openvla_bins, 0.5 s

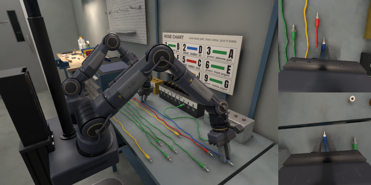R 364 271 694, 23 97 10, -87 26 -43, 22. L 32 54 1241, -10 75 66, 87 -25 42, 22. Base. Camera 575, -7 -91 -41

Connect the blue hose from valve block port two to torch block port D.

127 133 130 128 128 128 50 128 132 130 128 126 127 51 128 128 128
